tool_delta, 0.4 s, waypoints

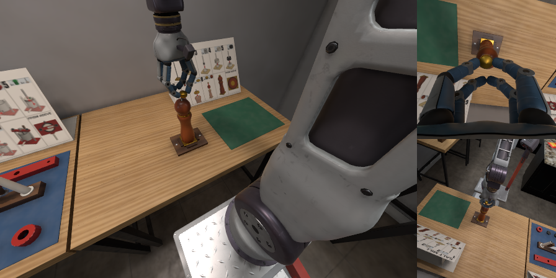R -92 230 407, 0 100 -1, -76 -1 -65, 20, tips 19 -18 146, 18 18 146, -18 7 142, -18 -8 142. Camera 483, 0 76 65, 100 0 0

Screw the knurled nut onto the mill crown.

R488500502500500500485t500508497i500488496m500500500r500501500
